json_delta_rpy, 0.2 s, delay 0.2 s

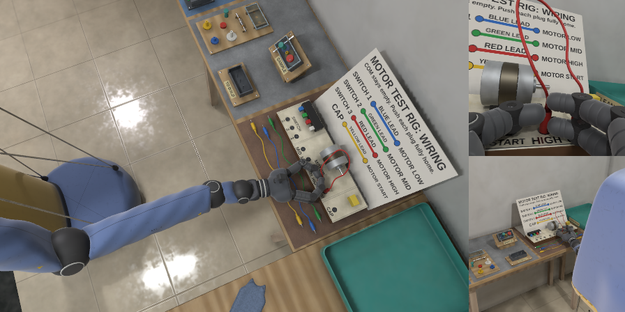R 1004 -445 61, 97 -24 0, -24 -97 9, 1, tips 0 -13 159, 15 9 160, -15 12 161. Base. Camera 654 -548 1081, 11 27 -96, 92 -39 0

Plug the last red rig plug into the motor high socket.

{"arm": {"position": {"x": 0.8, "y": 0.5, "z": 2.5}, "grip": 0.08, "thumb": {"thumb_x": 0.0, "thumb_y": -15.6, "thumb_z": 5.9}, "index": {"index_x": 0.0, "index_y": 15.6, "index_z": 4.8}, "middle": {"middle_x": 0.0, "middle_y": 15.0, "middle_z": 4.4}}}
